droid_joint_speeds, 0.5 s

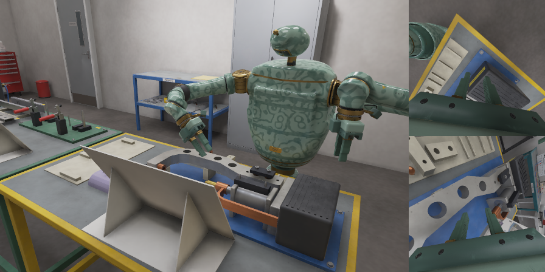R joints 84 48 -76 92 135 -74 65, 537 -135 137, 2 71 -70, 17 69 70, 38. L joints 104 65 -80 118 145 -128 40, 423 300 205, 0 0 -100, 87 50 0, 30. Torso joints 284. Base. Camera 1274 388 545, -76 -54 -36, -59 81 2

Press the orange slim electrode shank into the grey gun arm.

[-0.28, 0.32, 0.29, 0.37, 0.01, -0.13, -1.16, 0.65, 0.00, 0.00, 0.00, 0.00, 0.00, 0.00, 0.00, 0.72, 0.000, 0.000, 0.000, 0.000]
